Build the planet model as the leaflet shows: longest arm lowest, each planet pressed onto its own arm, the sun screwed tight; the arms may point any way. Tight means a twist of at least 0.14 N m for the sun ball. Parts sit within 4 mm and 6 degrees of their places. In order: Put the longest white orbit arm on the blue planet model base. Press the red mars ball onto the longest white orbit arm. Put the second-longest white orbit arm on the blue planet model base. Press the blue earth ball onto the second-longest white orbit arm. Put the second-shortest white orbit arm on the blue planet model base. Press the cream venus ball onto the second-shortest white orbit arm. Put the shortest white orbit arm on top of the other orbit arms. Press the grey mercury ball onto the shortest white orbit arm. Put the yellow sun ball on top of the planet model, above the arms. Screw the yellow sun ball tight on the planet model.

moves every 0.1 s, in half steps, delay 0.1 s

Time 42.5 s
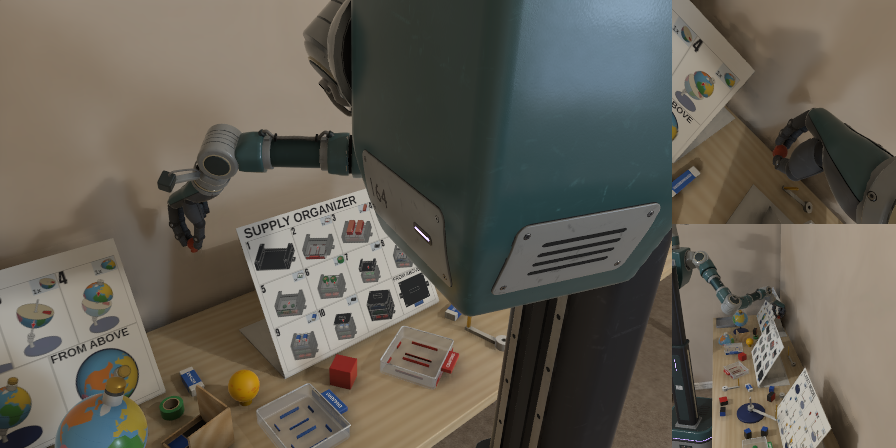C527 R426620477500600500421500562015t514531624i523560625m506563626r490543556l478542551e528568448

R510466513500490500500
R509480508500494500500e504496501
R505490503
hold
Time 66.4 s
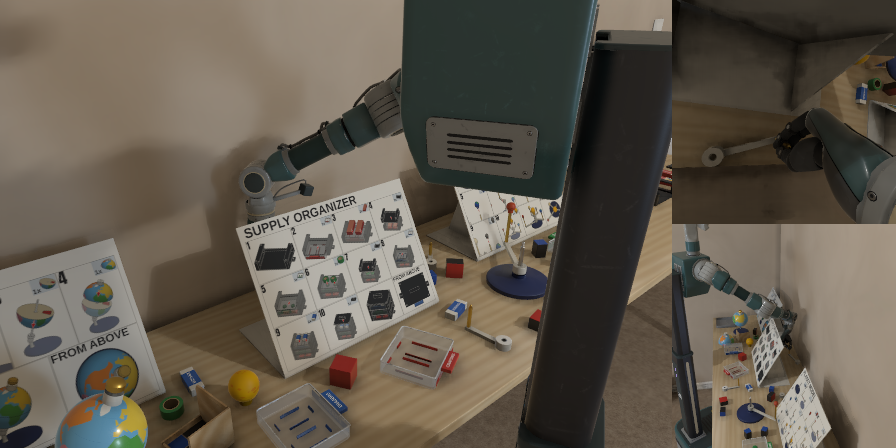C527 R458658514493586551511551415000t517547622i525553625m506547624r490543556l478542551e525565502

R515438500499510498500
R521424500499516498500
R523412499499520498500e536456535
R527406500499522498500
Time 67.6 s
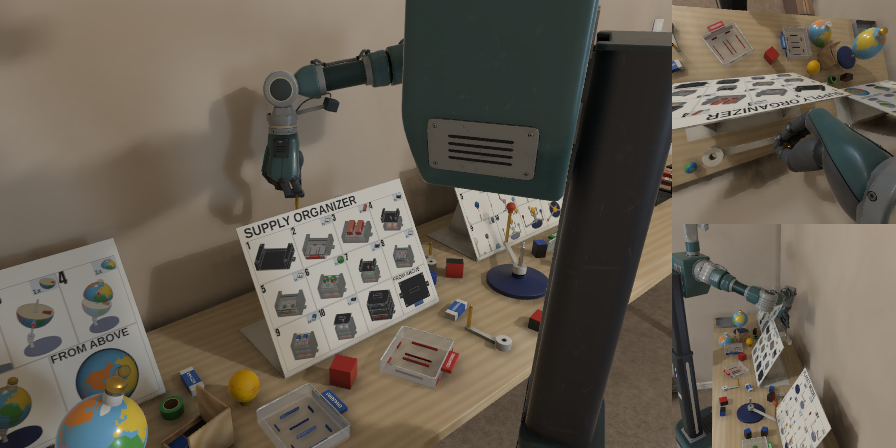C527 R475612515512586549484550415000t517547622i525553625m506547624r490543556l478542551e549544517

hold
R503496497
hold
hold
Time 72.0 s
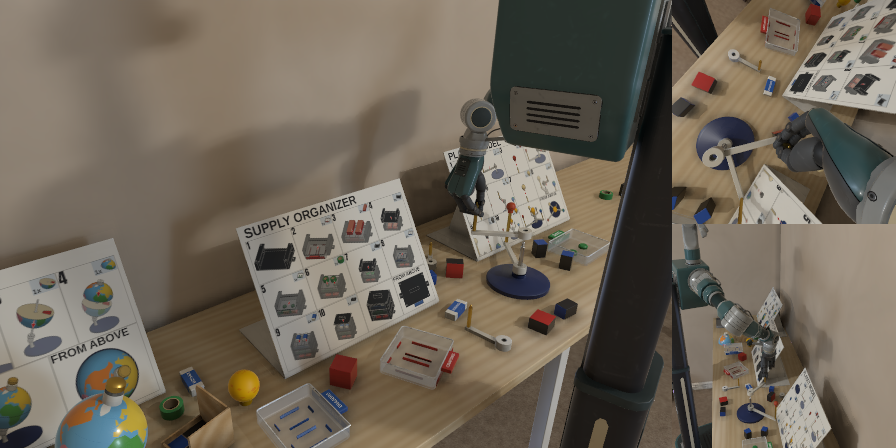C527 R580635532543587523429549449000t517547622i525553625m506547624r490543556l478542551e639532532

hold
R501504496
R501508496
R503516497
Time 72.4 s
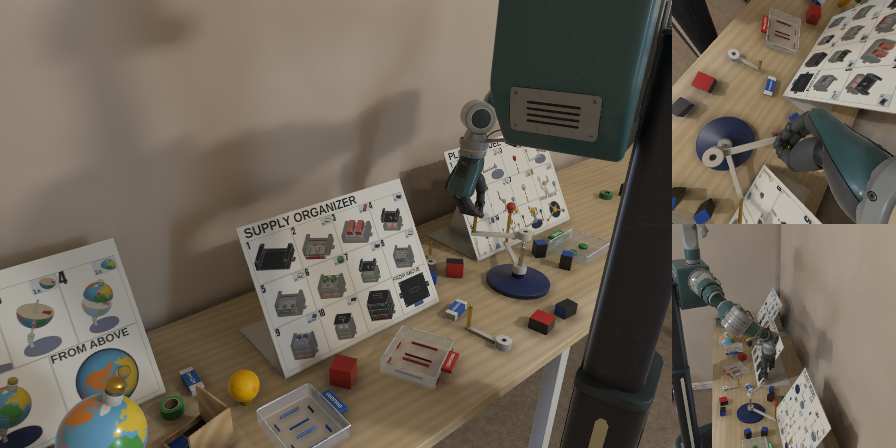C527 R580635532543587523429549449000t517547622i525553625m506547624r490543556l478542551e639532532

R503522497
R503518495
R501510497
R499504498
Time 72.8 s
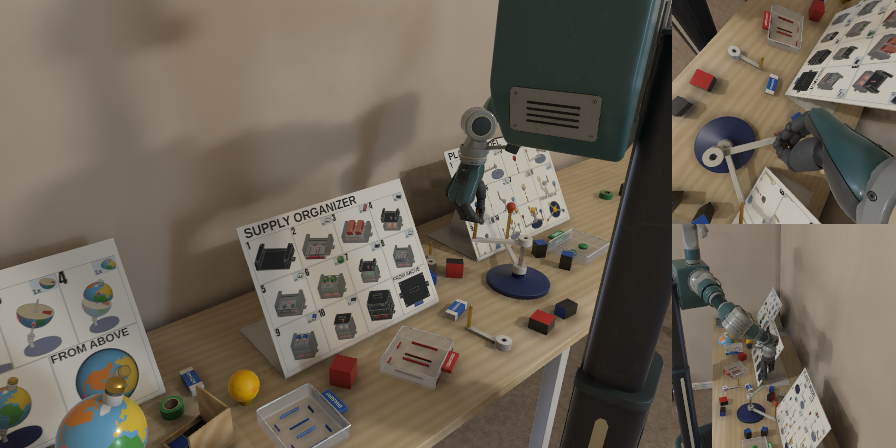C527 R581639531543587523429549449000t517547622i525553625m506547624r490543556l478542551e638534532

hold
hold
hold
R499498496
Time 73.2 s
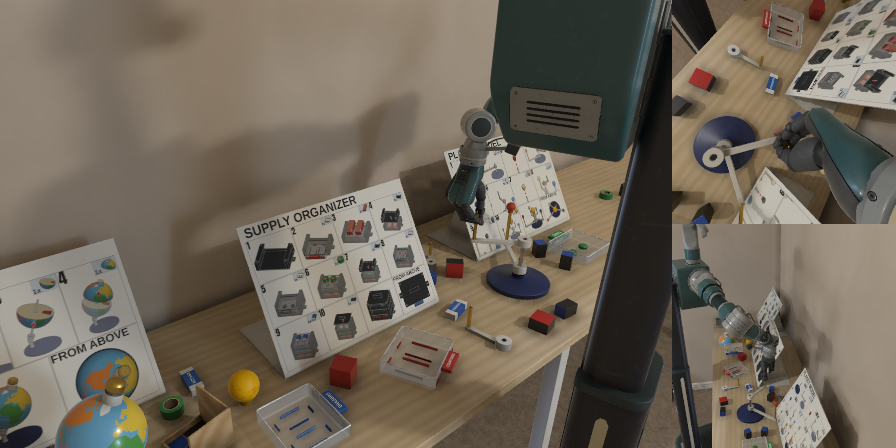C527 R580640532543587523429549449000t517547622i525553625m506547624r490543556l478542551e638534532

R497500497
R496502495
R499504496
R501506496
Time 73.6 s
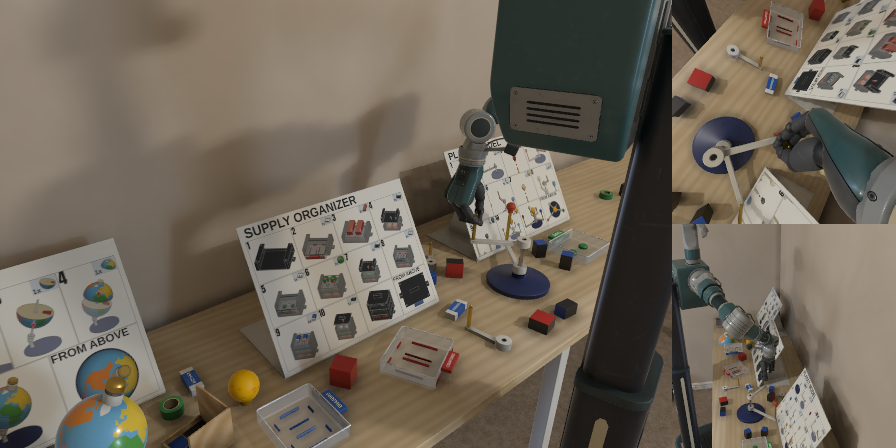C527 R580640531543587524429549449000t517547622i525553625m506547624r490543556l478542551e638535532

R501508496
R499508496
R499510498
R501508497
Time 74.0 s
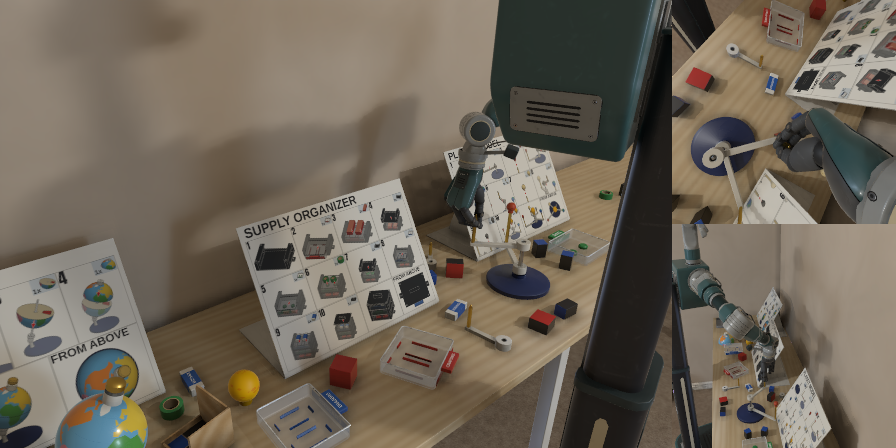C527 R580642531543587523429549449000t517547622i525553625m506547624r490543556l478542551e637536533

R501506497
hold
hold
R501500496
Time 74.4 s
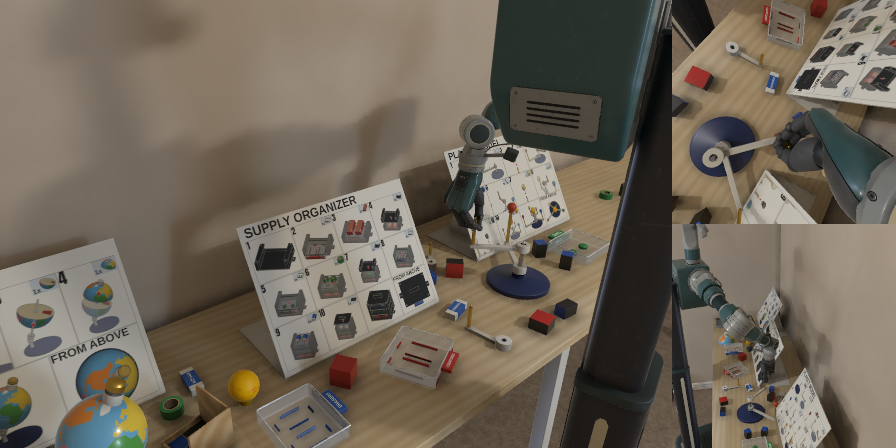C527 R580643531543587523429549449000t517547622i525553625m506547624r490543556l478542551e637537533

hold
hold
R499504498
R499510498
R501518496
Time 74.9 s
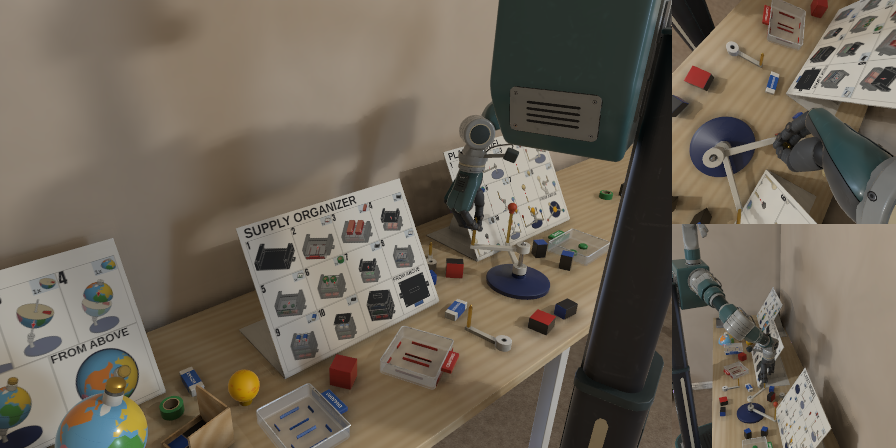C527 R580644531543587523429549449000t517547622i525553625m506547624r490543556l478542551e637537533

R501522496
R501522496
R501522496
R501524496
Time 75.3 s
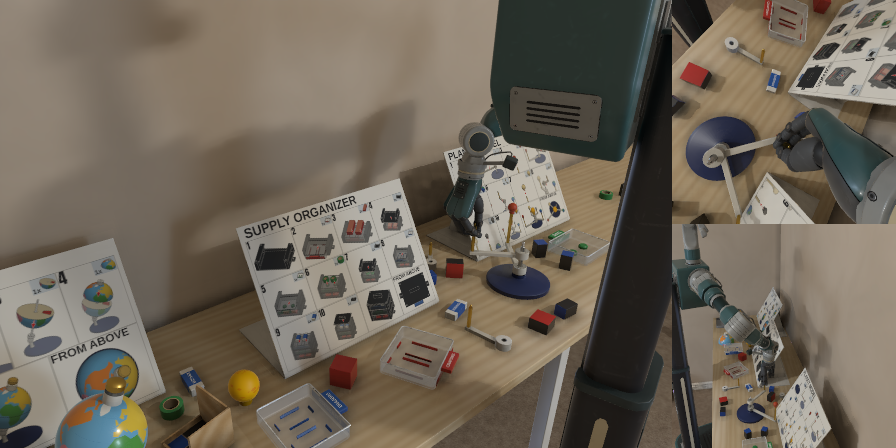C527 R580648531543587523429549449000t517547622i525553625m506547624r490543556l478542551e635540533

R499524496
R499520496
R499514496
R501506497
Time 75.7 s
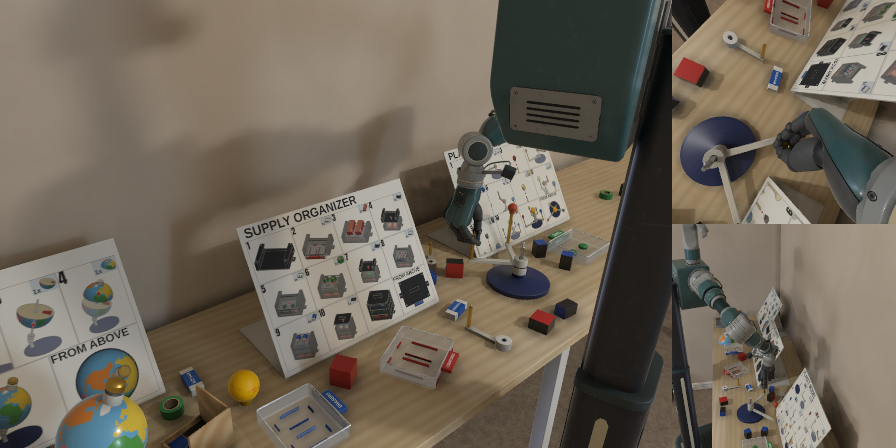C527 R580653531543587523429549449000t517547622i525553625m506547624r490543556l478542551e634544533

hold
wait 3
R501500497
hold
hold
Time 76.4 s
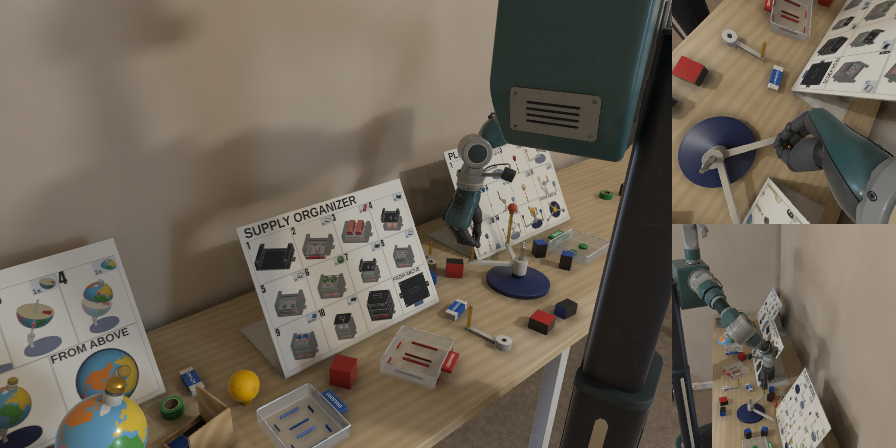C527 R580654531543587523429549449000t516547622i525553625m506547624r490543556l478542551e633544532

Ri497492497m499496498
Rt500505498i499499500m499495495
Rt499484505i499518504m499489482r500499501
R501500497t498466506i495539502m500489465r500497503l500499501
Rt497452502i494544499m500497460r500498508l501498505
Rt499459497i495531496m501505474r500499505l501497505
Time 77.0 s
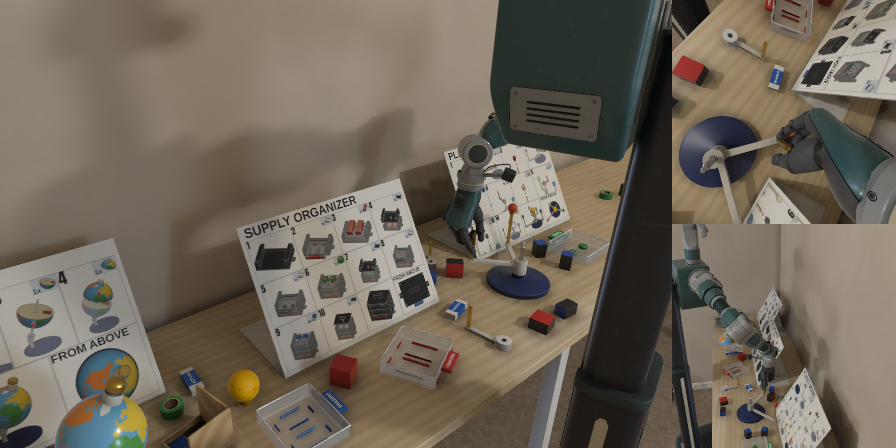C527 R580655531543587523429549449020t515524628i522582629m505536595r490541558l478541552e633544532

Rt501472495i495516495m501505489r500500503l501499506
Rm501502497r500500502
Rm500502497
Rt500498500m500502497r500500502l500500502
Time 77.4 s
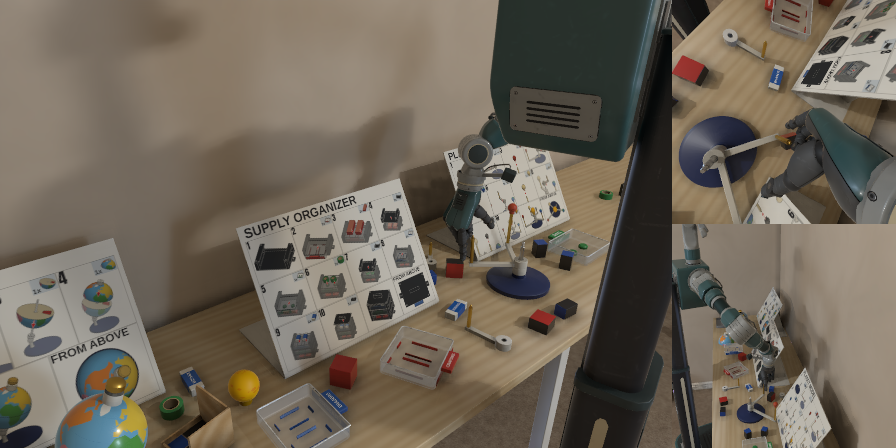C527 R580655531543587523429549449068t516489623i516601625m506542577r490541563l479539558e633544532

Rr500500502
hold
hold
hold
R499490498
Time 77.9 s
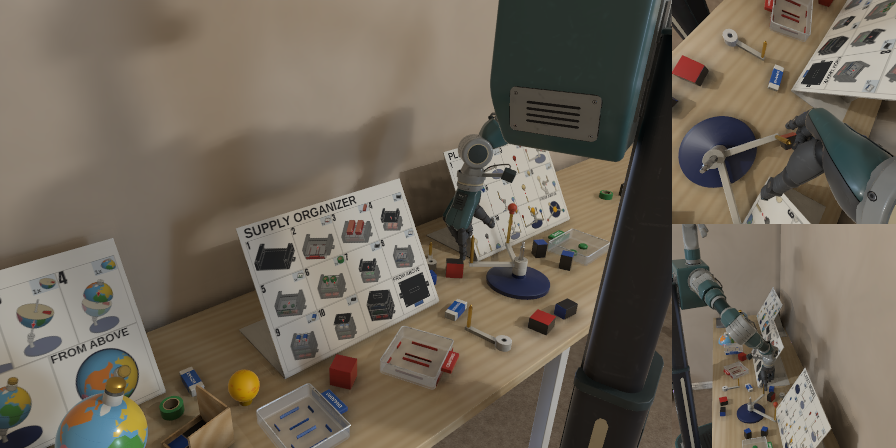C527 R580655531543587523429549449070t515488623i516601625m506544574r490541566l479539560e633544532

R500478500
R498462501501500502500
R496450499500500506500
R486442502500498513500
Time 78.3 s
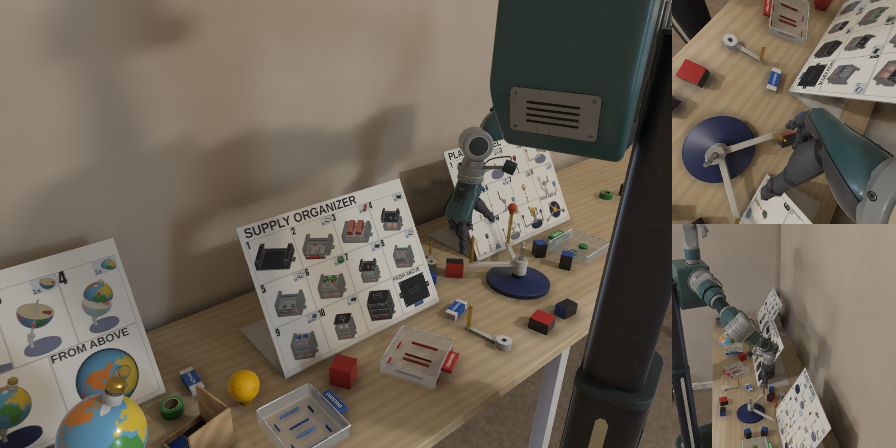C527 R580649531542588524429548449070t515488623i516601625m506544574r490541566l479539560e635541533

R479442507500498519500
R480454508498498520500
R483466507499498517500
R489478504500498513500
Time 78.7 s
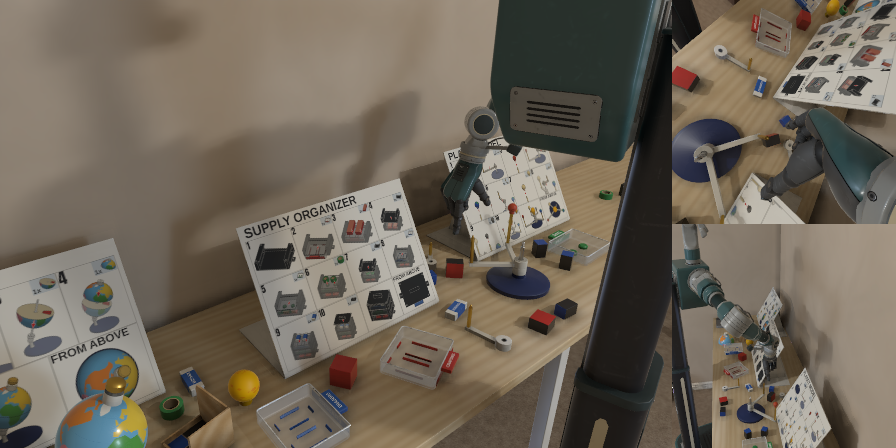C527 R575638533530592523424538448070t515488623i516601625m506544574r490541566l479539560e639533532

R494486500
R497494499499500503500
hold
hold
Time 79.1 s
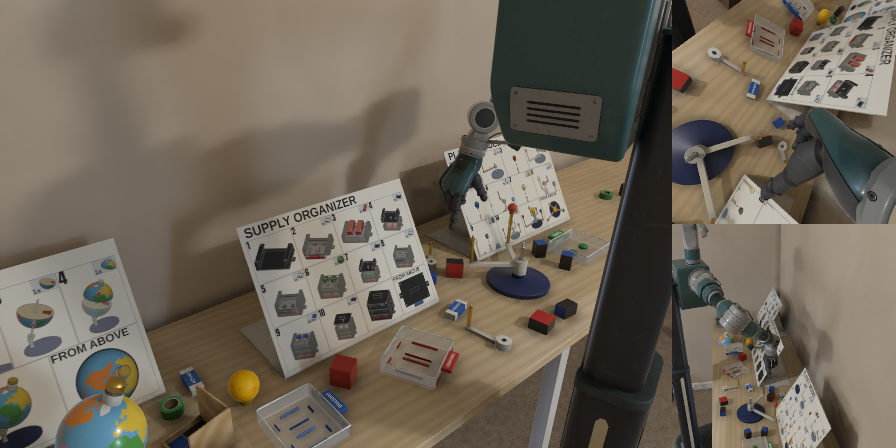C527 R574636534526594523422534447070t515488623i516601625m506544574r490541566l479539560e641530531

hold
Rm500500501
Ri502505499m499501512
Ri505505499m499510532
R499498496i507504499m499539546
Ri506501500m501559535
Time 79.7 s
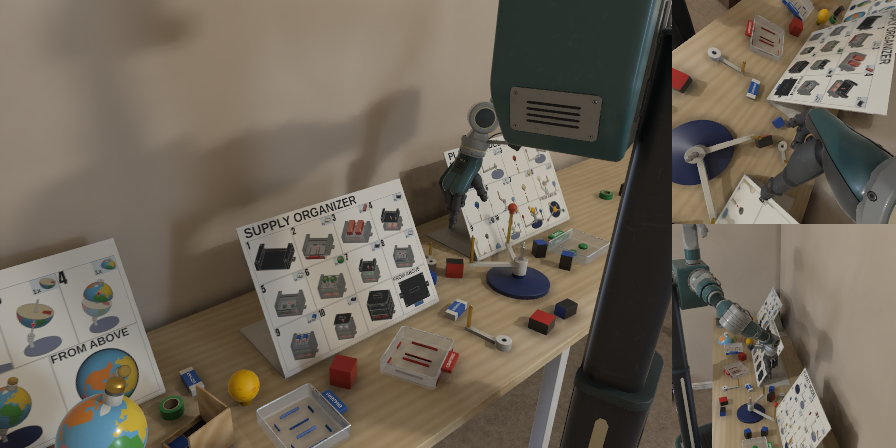C527 R574636534526594523422534447072t515488623i518605624m505545590r490541566l479539560e641530531

Rm501550516
hold
hold
hold
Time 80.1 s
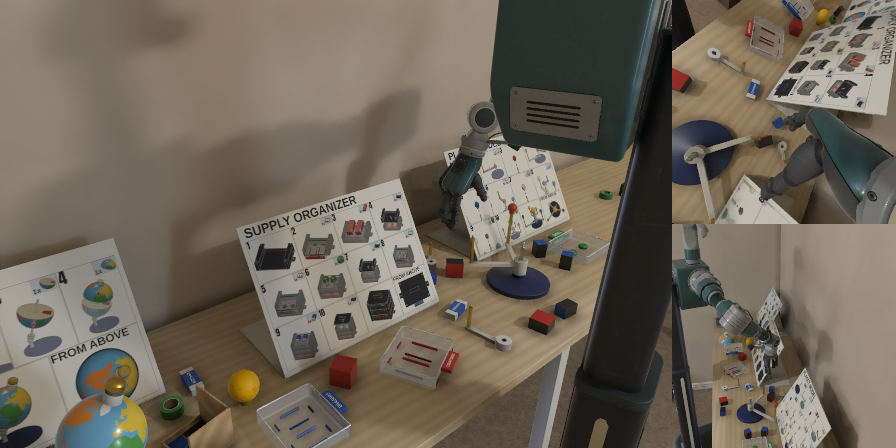C527 R574636534526594523422534447096t515488623i524606624m506604626r490541566l479539560e641530531

R490504501501500502500t500505501i500494501m500495499
R475508508502500506500t500510501i500489501m500489499
R454516521501500510500t500512501i500488501m500489500
R435522535502500514500t500513500i500489500m500487500e466536513
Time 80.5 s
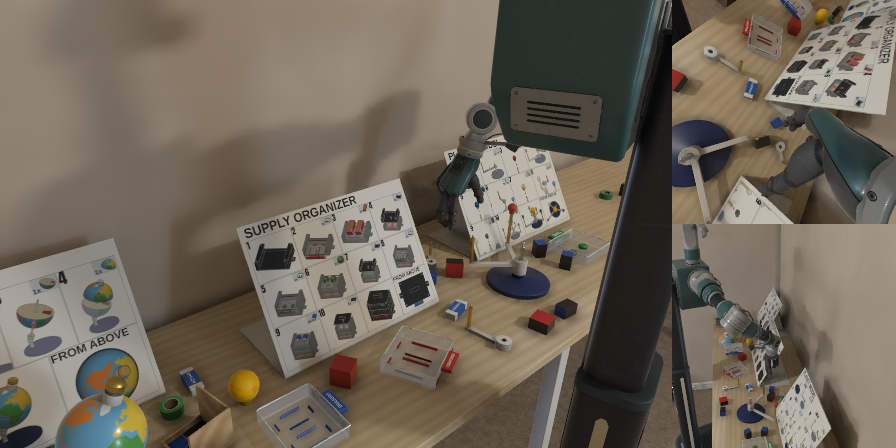C527 R571637535524594523422533447091t515494624i524599626m506600625r490541566l479539560e640532532

R419526542503502518500t499512500i500489500m500488500
R411528544503502522500t499512500i500489500m500488500
R411530542503502522500t500511500i500490500m500490500
R409528543505500524500t500505500i500499500m500498500l500500499
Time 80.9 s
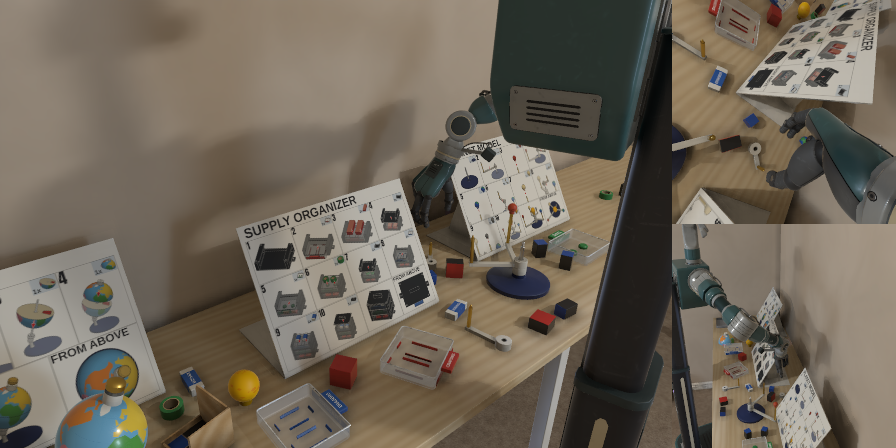C527 R555643544513596524418524448060t515509624i524584626m506584625r490541566l479539560e631542534

R406530540505500522500t500499500i500499500m500499500
R405532538504500520500t500498500i500499500
R406532534504500520500t500507499i500494499m500495499r500500499
R412530527503500518500t500502500i500498500m500498500r500500501
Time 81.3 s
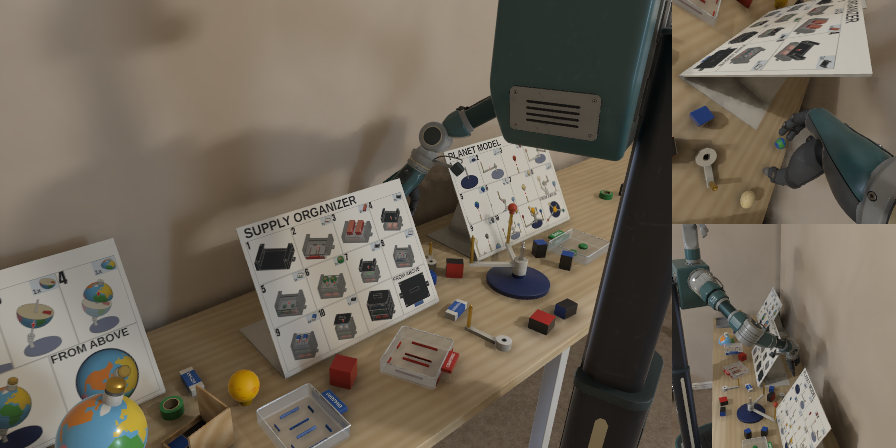C527 R534650554498597526415512449053t515513625i524580626m506580625r490541566l478539559e619555534

R429530520502500514500t500504500i500498500m500498500r500499500e438548488
R446528515503502510500t500499500i500501500r500500501l500500501
R467524508504502505500
R484518501501500504500
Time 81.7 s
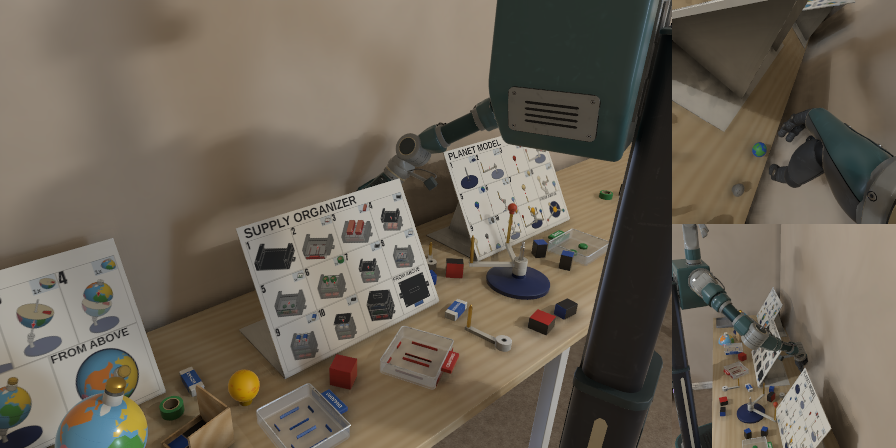C527 R517657560488595527414504450045t515517624i524577625m506577625r490540566l478539559e605565532

hold
hold
R501498497i500499500
hold
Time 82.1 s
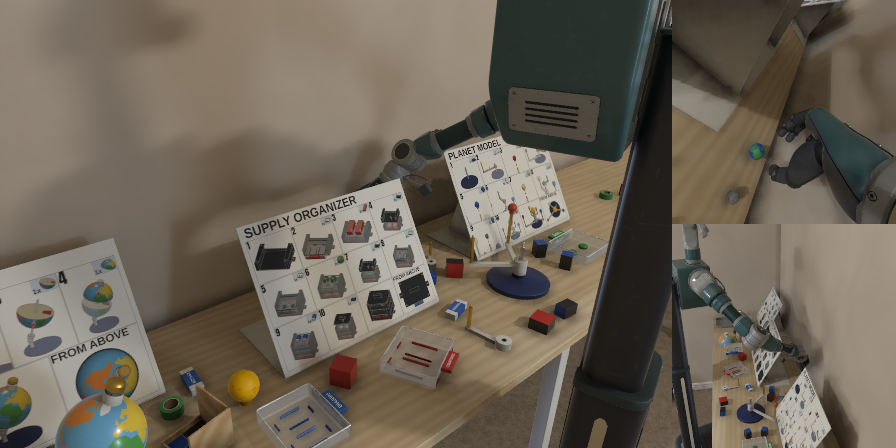C527 R515659560486595528414502450046t515516624i524578625m506577625r490541566l478539560e603568531

R499500496
R499510496
R501522496502500499500
R501540497
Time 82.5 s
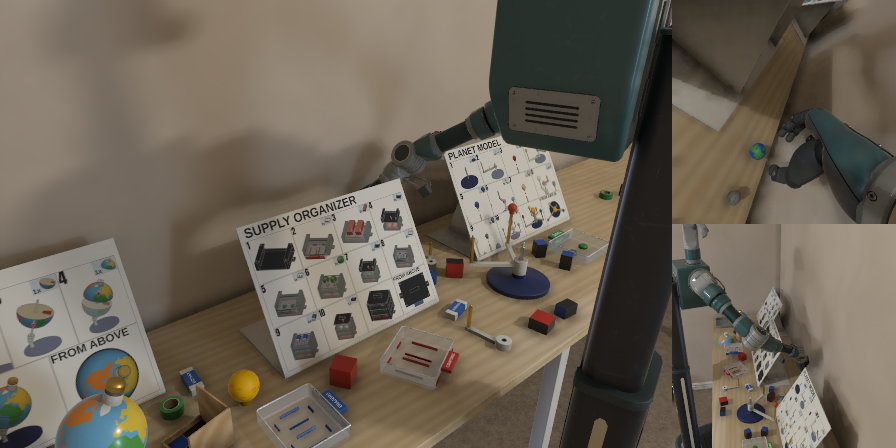C527 R515661560487595528414503449046t515516624i524577625m506577625r490541566l478539560e602568530

R500552500
R502554499
R501544497t500502500i500498500m500498500
R501528496t500508500i500492500m500492500
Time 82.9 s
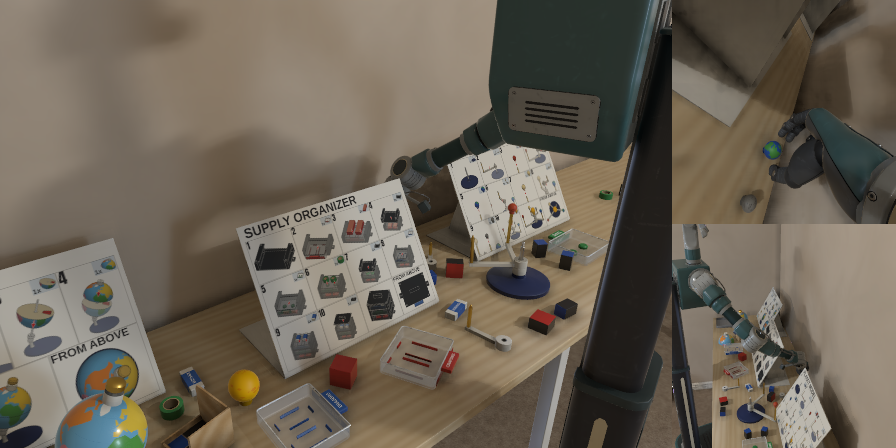C527 R515672561487595528414503449046t515516624i524577625m506577625r490541566l478539560e596575525

R501516496t500512500i500488500m500489500
R501506497t500511500i500490500m501490500
Rt500504499i500498499m500498499r500500499l501500499
R501498497t501509497i499496498m500497498r500500497l501500497
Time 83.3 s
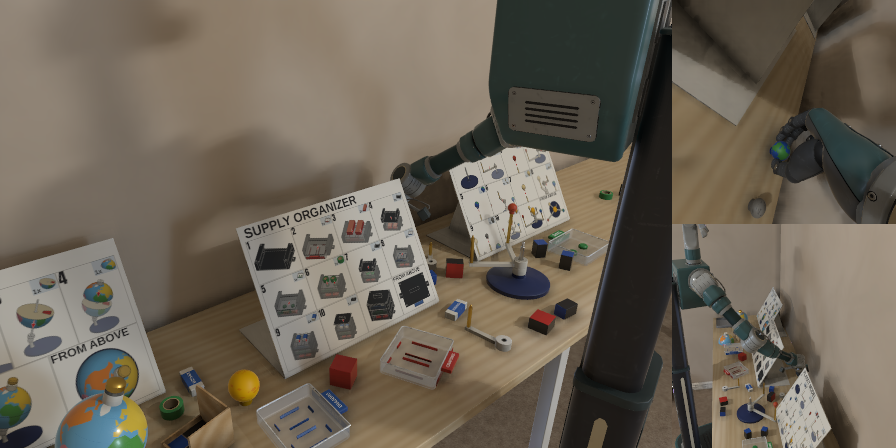C527 R515675560487595528414503450026t515526624i524567626m506567625r490541566l478539560e593578523

Rt502517495i498493498m500494497
Rt502517495i499492498m500493497r500500497l501500497
Ri499491498m500492498r500500497
Ri499490498m500491498r500500497l500500498
